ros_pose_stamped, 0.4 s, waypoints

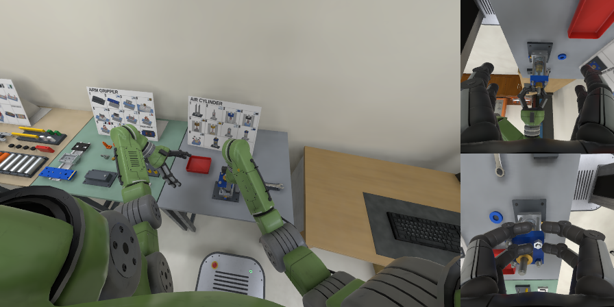R 436 42 151, 0 1 -100, -100 0 0, 11, tips 18 -14 130, 18 13 130, -18 14 130, -18 -14 131. L 450 281 201, 0 -65 -76, 100 0 0, 126, tips 18 74 147, 18 -74 147, -18 -74 147, -18 74 147. Base. Camera 105 12 847, 58 8 -81, 14 -99 0
right_pose: {position: {x: 0.4360, y: 0.0415, z: 0.1512}, orientation: {x: -0.707, y: 0.707, z: 0.002, w: 0.002}}
right_gripper: {position: 0.0108}
right_thumb: {thumb_x: 0.0184, thumb_y: -0.0140, thumb_z: 0.1304}
right_index: {index_x: 0.0184, index_y: 0.0128, index_z: 0.1303}
right_middle: {middle_x: -0.0184, middle_y: 0.0142, middle_z: 0.1304}
right_ring: {ring_x: -0.0184, ring_y: -0.0143, ring_z: 0.1305}
left_pose: {position: {x: 0.4495, y: 0.2809, z: 0.2013}, orientation: {x: 0.665, y: 0.663, z: -0.244, w: 0.242}}
left_gripper: {position: 0.1261}
left_thumb: {thumb_x: 0.0184, thumb_y: 0.0740, thumb_z: 0.1466}
left_index: {index_x: 0.0184, index_y: -0.0741, index_z: 0.1465}
left_middle: {middle_x: -0.0184, middle_y: -0.0741, middle_z: 0.1465}
left_ring: {ring_x: -0.0184, ring_y: 0.0741, ring_z: 0.1465}
base: {forward: 0.0000, left: 0.0000, turn_left: 0.000}

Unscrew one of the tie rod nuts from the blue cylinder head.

right_pose: {position: {x: 0.4344, y: 0.0416, z: 0.1518}, orientation: {x: -0.676, y: 0.737, z: 0.002, w: 0.001}}
right_gripper: {position: 0.0152}
right_thumb: {thumb_x: 0.0184, thumb_y: -0.0150, thumb_z: 0.1307}
right_index: {index_x: 0.0184, index_y: 0.0150, index_z: 0.1308}
right_middle: {middle_x: -0.0184, middle_y: 0.0163, middle_z: 0.1307}
right_ring: {ring_x: -0.0184, ring_y: -0.0163, ring_z: 0.1307}
left_pose: {position: {x: 0.4493, y: 0.2808, z: 0.2014}, orientation: {x: 0.665, y: 0.664, z: -0.243, w: 0.241}}
